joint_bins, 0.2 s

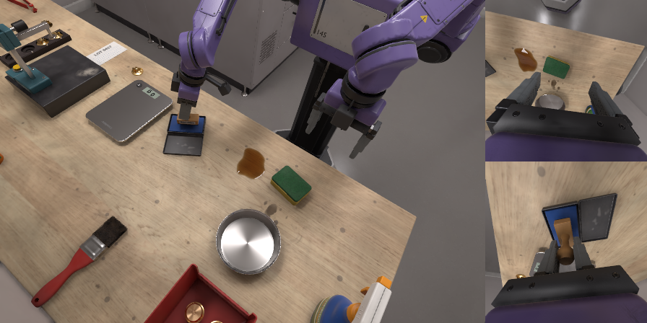R joints 138 -3 6 83 -3 -59 89, 604 -232 73, 14 -20 -97, 82 57 0, 29. L joints 153 -1 13 80 20 -87 39, 550 161 212, 0 0 -100, 0 100 0, 94. Torso joints 730. Camera 959 185 647, -47 -27 -84, -59 81 7

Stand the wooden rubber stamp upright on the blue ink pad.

126 129 127 127 127 130 127 54 128 128 128 128 128 128 128 255 128
